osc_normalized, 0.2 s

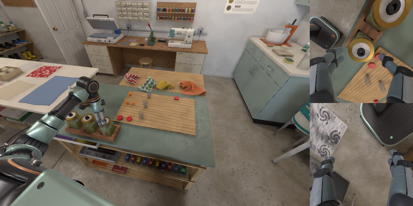R 51 -300 640, -18 -4 -98, 61 78 -15, 126, tips 0 -75 146, 12 74 147, -12 74 147. L 445 485 1027, 0 0 -100, 77 64 0, 85, tips 0 51 145, 12 -50 147, -12 -51 147. Base. Camera 128 31 1588, 67 26 -69, 37 -93 0

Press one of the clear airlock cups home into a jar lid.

[0.000, 0.000, 0.000, 0.000, 0.000, 0.000, -1.00, 0.000, 0.000, 0.000, 0.000, 0.000, 0.000, 0.000, 0.000, 0.000, 0.030, 0.011, 0.029, 0.000, 0.001, 0.056, -0.06, 0.000, -0.075, 0.000, 0.000, 0.071, 0.000, 0.000, 0.071, 0.000, 0.000, 0.000, 0.000]
